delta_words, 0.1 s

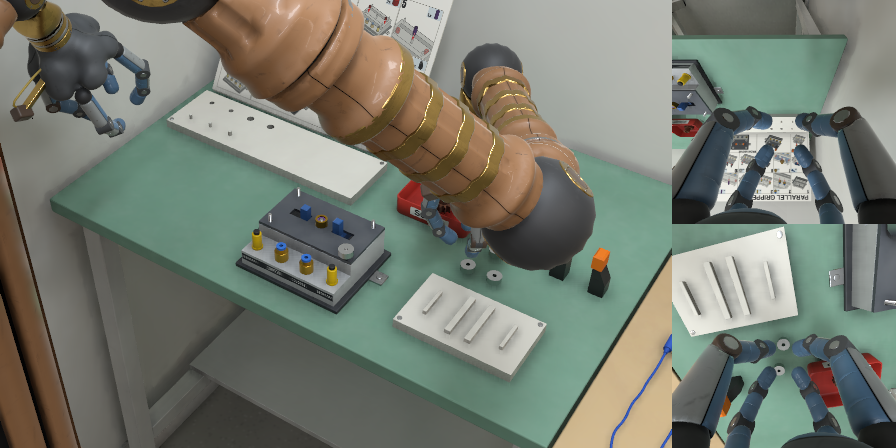R 205 1025 1147, -1 100 0, 1 0 100, 38, tips 0 -29 178, 29 0 179, 0 29 179, -29 0 179. L -332 881 1279, 26 88 39, -94 33 -12, 50, tips 0 35 179, 35 0 179, 0 -35 179, -34 0 179. Base. Camera 1102, 0 66 75, 100 0 0

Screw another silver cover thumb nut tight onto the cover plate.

R right 2 down 21 near 1 ccw 7 close 1t500500500i500500500m500500500r500500500 L right 0 close 1t500500499i500500500m500500500r500500500 B500500500
